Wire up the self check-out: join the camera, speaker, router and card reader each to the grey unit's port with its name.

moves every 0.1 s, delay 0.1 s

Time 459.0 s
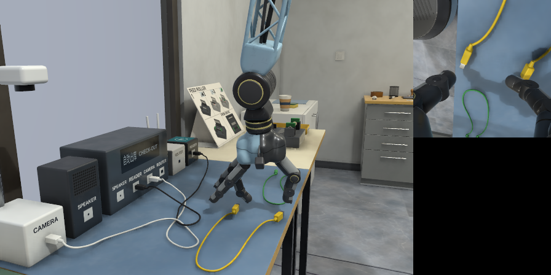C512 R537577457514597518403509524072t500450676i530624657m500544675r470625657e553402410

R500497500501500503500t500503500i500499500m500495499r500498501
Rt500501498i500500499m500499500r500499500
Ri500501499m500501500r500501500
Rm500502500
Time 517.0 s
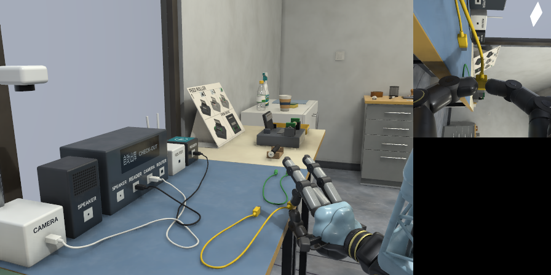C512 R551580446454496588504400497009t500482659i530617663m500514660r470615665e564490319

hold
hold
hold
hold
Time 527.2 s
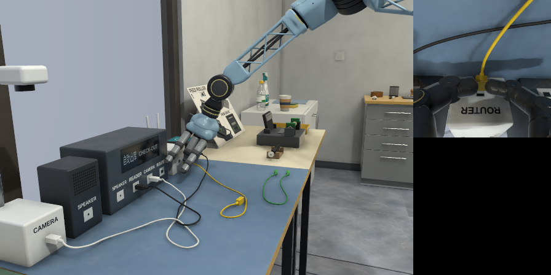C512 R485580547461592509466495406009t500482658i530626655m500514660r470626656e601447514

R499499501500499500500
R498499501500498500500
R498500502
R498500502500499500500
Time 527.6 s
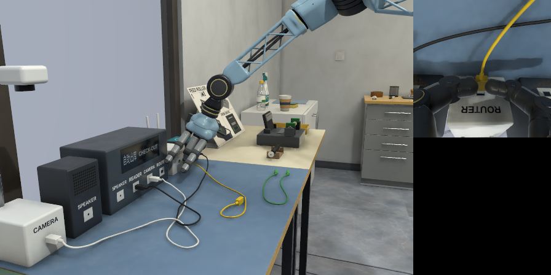C512 R485580547461592508468495405009t500482658i530626655m500514660r470626656e601448515

R497499501
R497499501
hold
hold
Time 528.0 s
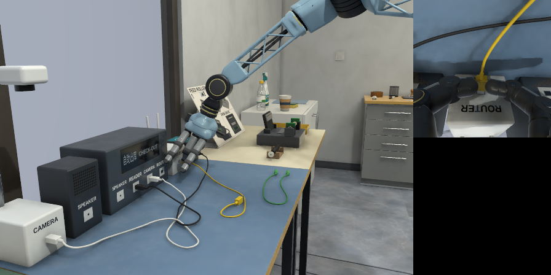C512 R484580547461592508468495405009t500483658i530626655m500514660r470626656e601449515

hold
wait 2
R497500501
R496500502
R495500502
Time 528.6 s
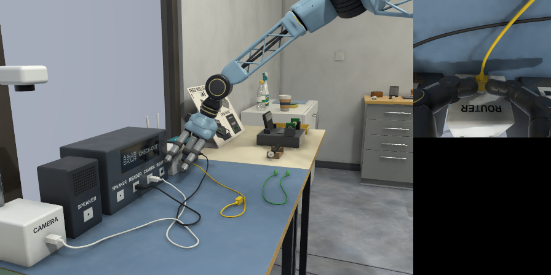C512 R484580547461592508468495405009t500482658i530626655m500514660r470626656e601449515

R495500502
hold
R497500502
hold
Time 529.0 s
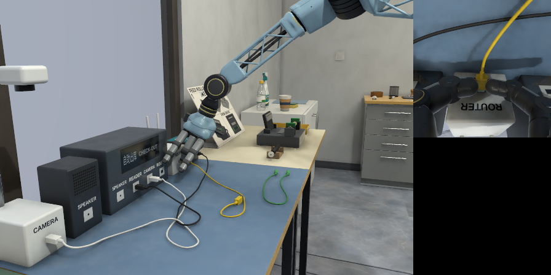C512 R483579548461592508469495405009t500482658i530626655m500515660r470626656e600450515

hold
R497500502500499500500
R496500503500498500500
R496501503500498500500
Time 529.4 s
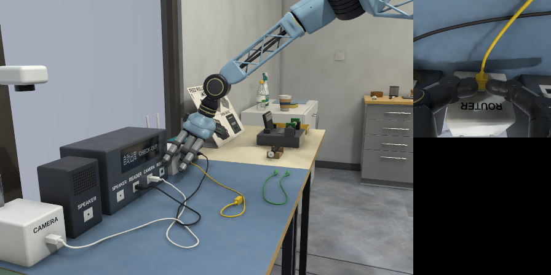C512 R482579548461592507470495405009t500483658i530626655m500515661r470626656e601451515

hold
R498500502
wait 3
R500500501t500504498m500493497
Rt500500499m500499500
R501500501t500499500m500501500
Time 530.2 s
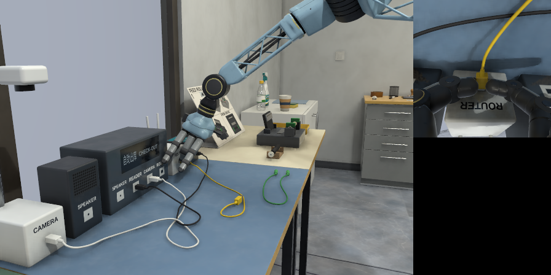C512 R482580548461592507471495404009t500483658i530626655m500515661r470626656e601452515

hold
Rt500498500m500502500
Rt500498500
Rt500495500m500506500
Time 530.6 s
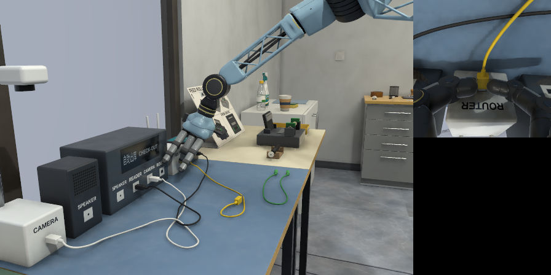C512 R482580549461592507471495405013t500481658i530626655m500517661r470626656e601452515

Ri500499501m500506499r500499500
Rm500504499r500499501
Rm500501499
R500499499i500499501m500499500
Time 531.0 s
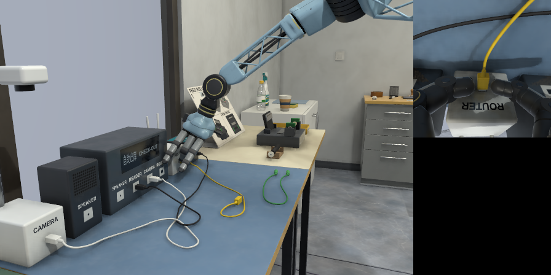C512 R482580549461592507471495405021t500477658i530626656m500522660r470625656e601452515

R501499498500500501500
R503500498501501502500
R505501498501501503500
R505501496502501503500
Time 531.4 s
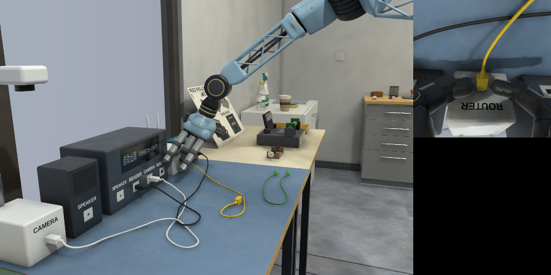C512 R483579548458591508470495405021t500477658i530625657m500521660r470625657e602450515

R506501496502502504500e505490500
R506500496502502505500
R508501497501502505500
R507501497502502505500
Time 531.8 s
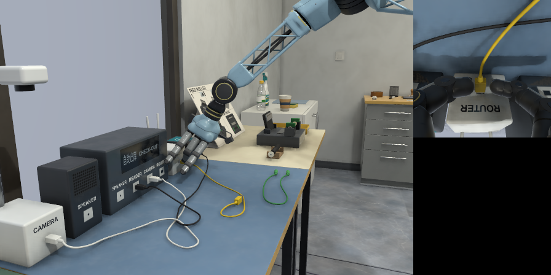C512 R485580547454588511468495405021t500477658i530625657m500521660r470625657e603446515

R506502496502502505500
R505500496502501505500
R505501498501501504500
R503500500
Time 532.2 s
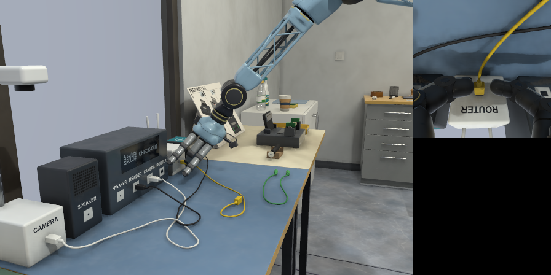C512 R487580546448584515466495406021t500477658i530625657m500521660r470625657e600439511

hold
hold
hold
R500501500t500503500m500497500
R500502500t500505500m500495500
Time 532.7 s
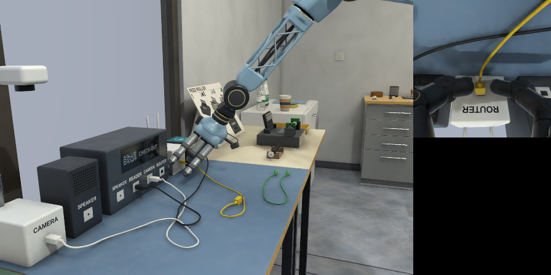C512 R487580546447584515466495406021t500477658i530625657m500521660r470625657e599438511

R500503500m500495500
R499503500t500504500m500495500
Rt500499500m500499500
R500501500t500501499i500498501m500497498r500499501
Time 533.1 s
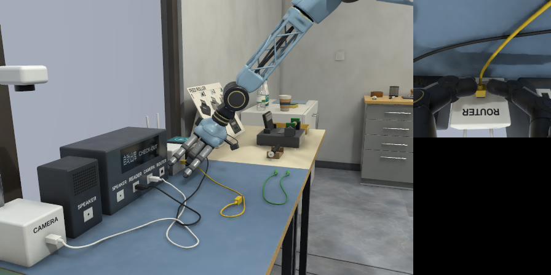C512 R487582546447584515466495406010t500482658i530625657m500515660r470625657e599439511

Rt500500499i500499500m500499500r500499500
hold
Rt500501499i500499501m500497499r500499500
Rt500501501i500501499m500500501r500503497
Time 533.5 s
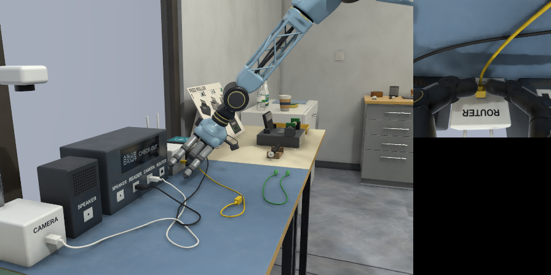C512 R487582546447584515466495406009t500482657i530624657m500514660r470619662e599439511

Rt500500501i500501500m500499500
Rt500501501m500501501
R499500500t500502500r500503497
R498500501
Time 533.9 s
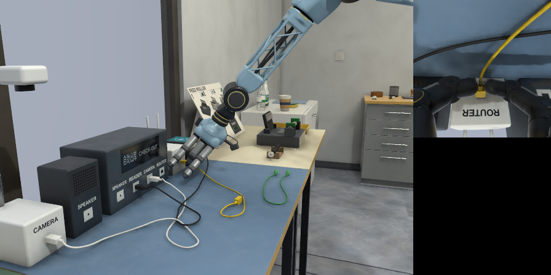C512 R487582546447584515466495406007t500483658i530625657m500513660r470619662e599439511

R497500501t500501500
R497500501r500503497
R496499501r500503497
R495499501r500504497
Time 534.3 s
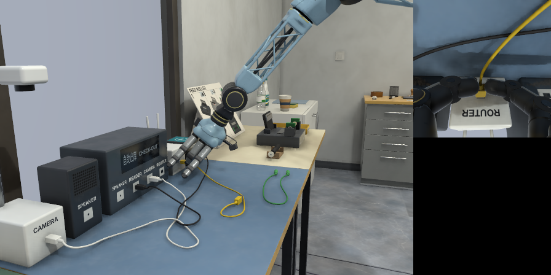C512 R486582546447584515466495406007t500484658i530625657m500513660r470616664e599441512

R495499502r500505496
R495499501
R494499501r500505496
R493499501m500501500r500505496
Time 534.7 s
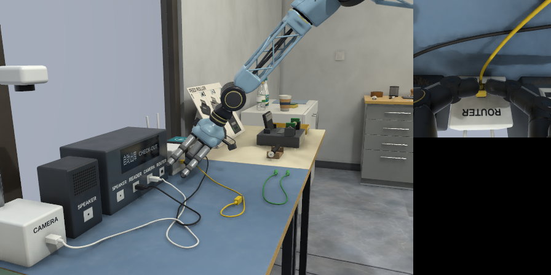C512 R485582547448584515466495406006t500484657i530625657m500514660r470621661e599442512

R493500502
Rt500499502
Rr500502498
R495499500m500500501
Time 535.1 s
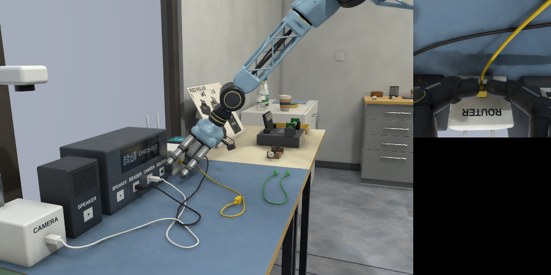C512 R485582547447584515466495406006t500485656i530625657m500514659r470623659e599442512

Rt500498503
Rr500503497
Rt500497503
Rt500497503m500501501
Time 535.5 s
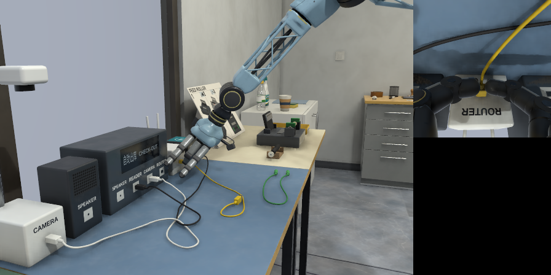C512 R484582547447584515466495406006t500485657i530625657m500514660r470622659e599442512

hold
R495500501t500497503
R493500501
hold
Rt500496504
hold
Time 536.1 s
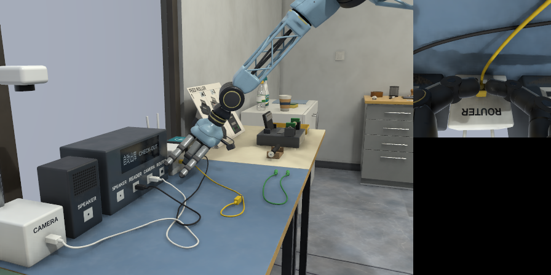C512 R484582547448584515466495406006t500485657i530625657m500514660r470622659e599442512

hold
R496499500t500491504m500505501
R499499500t500486504m500509500
R501500499t500483504m500511500
R503500500t500484504m500506500
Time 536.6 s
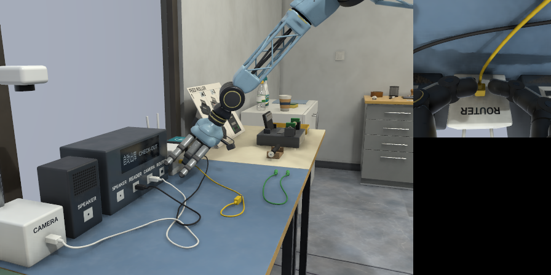C512 R484581547447584515466495406023t500475660i530625657m500521660r470622659e599441511

R504501499t500496500m500502500
Rt500503498m500499500
Rt500506497
hold
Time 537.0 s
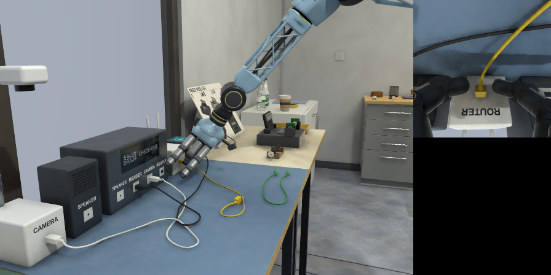C512 R485582547447584515466495406029t500472659i530625657m500523660r470622659e599441512

hold
hold
R499500500500499500500
R498501500500497500500
R497502501500494500500
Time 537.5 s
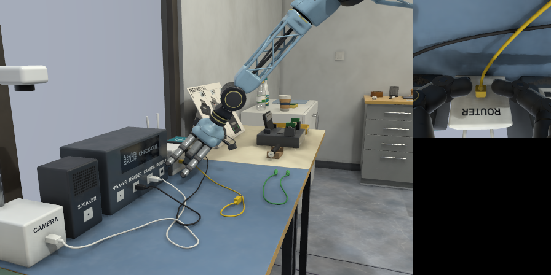C512 R485582547447584515466495406025t500475658i530625657m500523660r470622659e599442512

R496502502500492500500
R495501503500492500500
R494500502500493501500
R494501502500494501500
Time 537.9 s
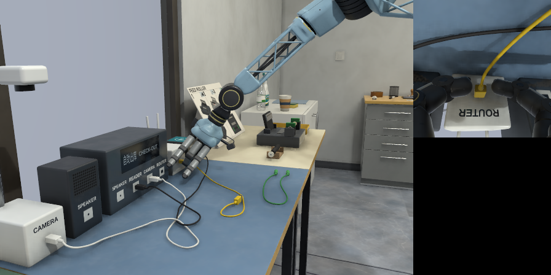C512 R483582547446584509477495403025t500475658i530625657m500523660r470622659e609453519

R495501502500495501500
R495501502500496500500
R495500501
R496500501500499500500
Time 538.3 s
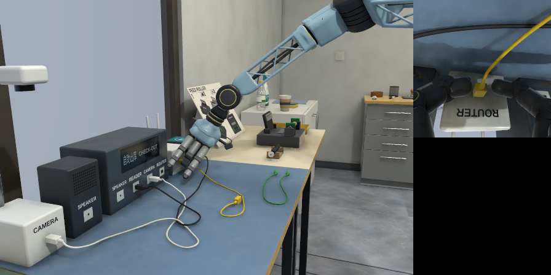C512 R481583548446584505483496402025t500475658i530625657m500523660r470622659e611460521

R497500501500499501500
hold
hold
hold
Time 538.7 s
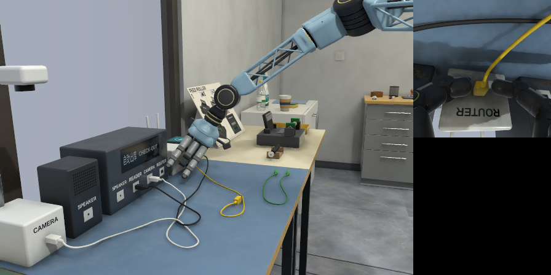C512 R480583548445583505484495401025t500475658i530625657m500523660r470622659e612461521

Rm500498500r500502498
R500500500t500503500m500495500
Rm500495500
Rt500504500m500495500r500503497
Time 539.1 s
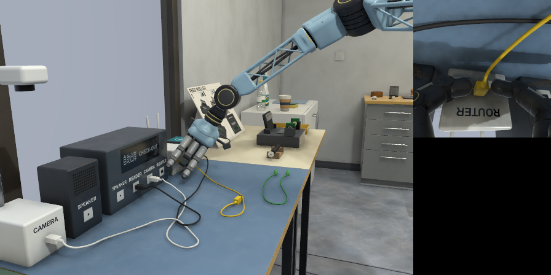C512 R480583548445583505484495401021t500476658i530625657m500520660r470621660e612461521

Rt500504500
Rt500504500
Rt500499499m500499499
Rt500503497i500498502m500491495r500502498
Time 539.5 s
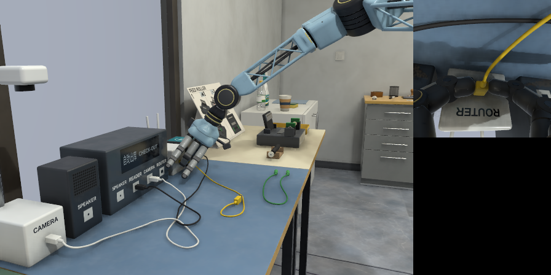C512 R480583548445583505484495401015t500479659i530625657m500517661r470621660e612461521

Rt500507495i500494505m500485492r500498502
Rt500509495i500491508m500484491r500494505
Rt500509496i500492507m500485493r500492506
Rt500508496i500492506m500487494r500492506
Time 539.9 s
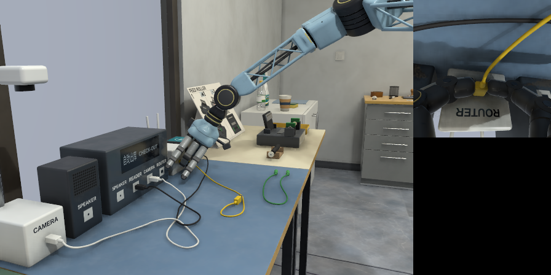C512 R480583548445583505484495401012t500479657i530617664m500515659r470616665e611461521

Rt500507497i500492506m500489495r500494504
Rt500506497i500494504m500491495r500494504
Rt500505498m500492497r500495503
Rt500504498m500494497r500494503
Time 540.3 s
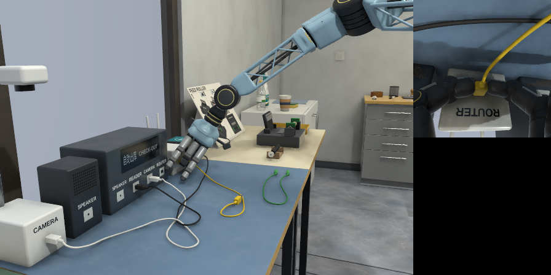C512 R480583548445583505484495401013t500479658i530608670m500515660r470608670e611461521

Rt500503499i500497502m500495498r500495503
Ri500496502r500496502
R501500500t500502499i500498501m500496498r500496502
R502500499i500501499r500499500
Ri500500499
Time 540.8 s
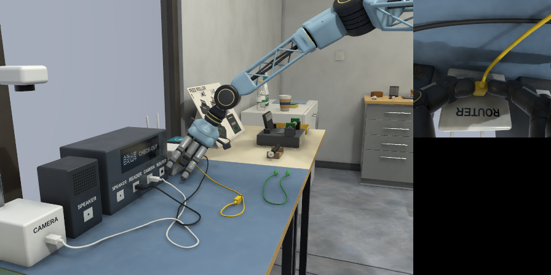C512 R480583548445583505484495401013t500479658i530605671m500515660r470601674e612461521

R502500499
R502500499i500498501
R503500499i500497501
hold
Ri500498501r500499500
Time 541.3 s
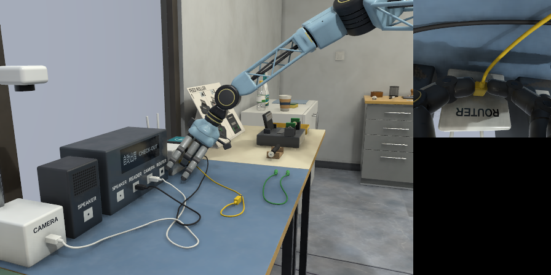C512 R480583548445583505484495401014t500479658i530604672m500515660r470602673e612461521

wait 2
Ri500499501m500495498r500499501
R502500499i500498501
R503500499
hold
R502500499
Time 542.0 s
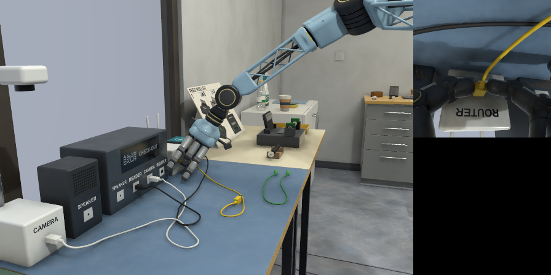C512 R481583548445583505484495401014t500479658i530600674m500515661r470600674e612460521

Ri500502499r500501499
Ri500503498m500496498r500503498
Ri500504498r500504498
Ri500504498r500504498
Ri500504498r500503498
Rt500502499r500502499
Rt500501500i500501500m500498499r500501500
R500500500t500501500i500498501m500499500r500499501
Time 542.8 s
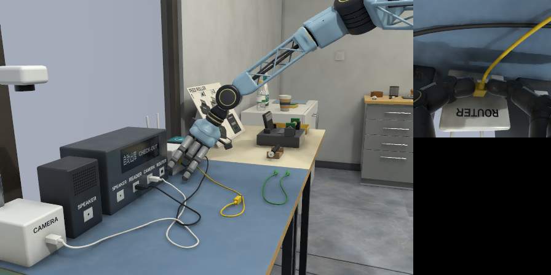C512 R481583548445583505484495401015t500479658i530605671m500516661r470605671e612460521

Rt500499500i500498501m500501500
hold
Rt500498500m500501500
Rt500498500m500501500
Rt500495499i500501499m500505499r500501499
Rt500493500i500511493m500510499r500510493
Rt500495500i500514491m500508499r500515490
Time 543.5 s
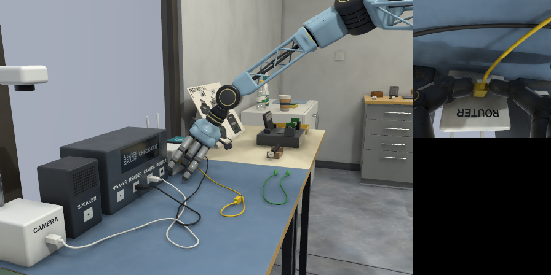C512 R481583548445583505484495401024t500474658i530606670m500522660r470607670e612460521

Rt500498500i500513491m500504500r500514490
Ri500511492r500511492
R501499499i500508494
R503498498r500504496
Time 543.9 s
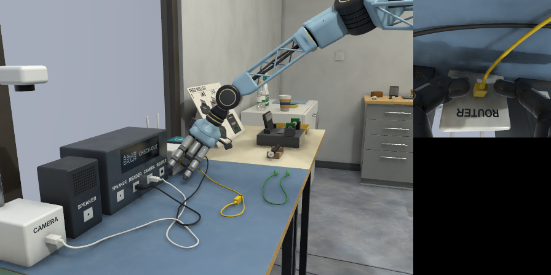C512 R481583548445583505484495401031t500472657i530621660m500526660r470622660e612460521

R506496497i500502498r500502498
R508494496
R509493496
R509492496i500503498
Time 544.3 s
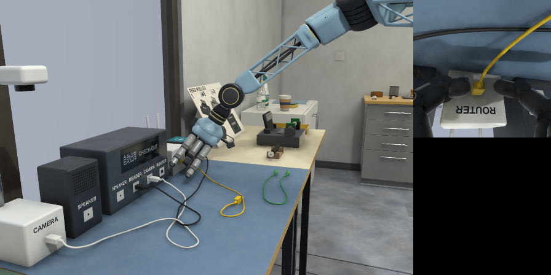C512 R484581547445583505484496401031t500472658i530623659m500526660r470624657e613457521

R508491496
R508489497i500502498
R507489497
R506490497
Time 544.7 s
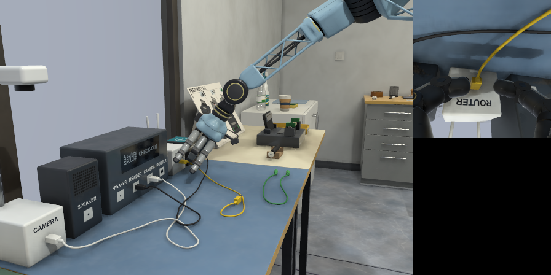C512 R487577545445583505484496401031t500472658i530625656m500526660r470625657e616451521

R503491498
R502493499
hold
R500499499
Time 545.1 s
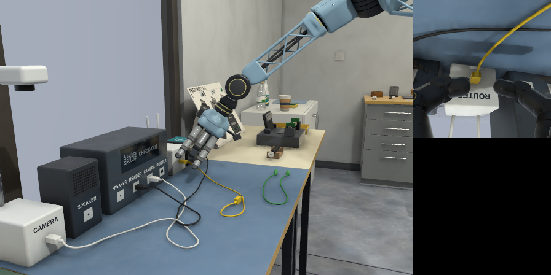C512 R488574545445583505484495401031t500472658i530625657m500526660r470625657e618448521

hold
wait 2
R503497495500502499500t500497500m500503500
R507493491499505498500t500493500m500507500e491476491
R510487486499509497500t500490503m500510502e485460483
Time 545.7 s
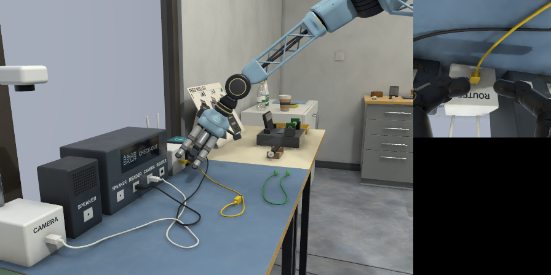C512 R489574544446584506482495402033t500471658i530625657m500527660r470625657e616443519

R514486483499512496500t500488508m500511507
R516484480499513496500t500489512m500511512
R516485479499514496500t500488515m500507513
R516486480499514496500t500488511m500511510
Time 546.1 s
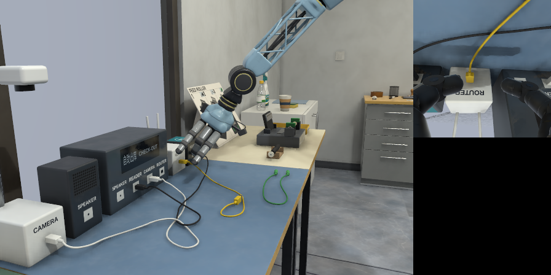C512 R495568537451586513466494406060t500458667i530625657m500541670r470625657e603421505

R515488480499513495500t500488507m500511506
R514491480499513495500t500489502m500513503
R514494480498513496500t500489500m500512501
R512496480499513497500t500489499m500512500
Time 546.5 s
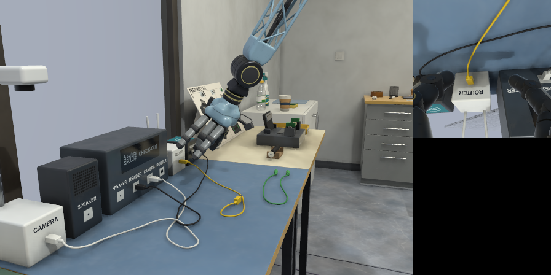C512 R501563529458588520449495414089t500443677i530625657m500554678r470625657e588406485

R513498480499513497500t500489499m500511500
R513499478499513496500t500489500m500511500
R514501477498514496500t500488500m500511500
R514501477498515497500t500488500m500512500
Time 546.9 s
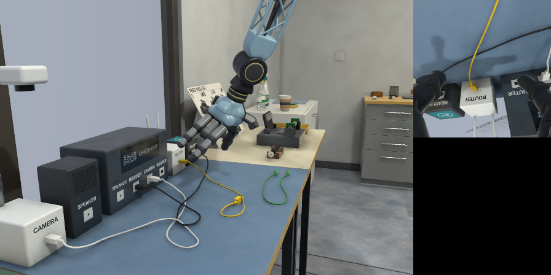C512 R506563522464590524436494424112t500432676i530625657m500567678r470625657e579401471

R514501475498516497500t500488500m500512500
R515501473498517497500m500511499
R515502474498517497500t500492500m500507500
R515502474498517497500m500503500
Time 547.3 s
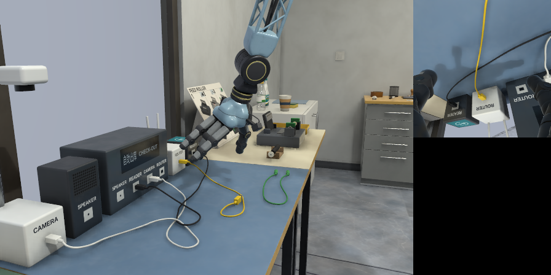C512 R513563511473592529418494442142t500418676i530625657m500582678r470625657e569396452

R514502473498516497500
R514502473498516497500
R514503474498516497500
R514503474497517498500
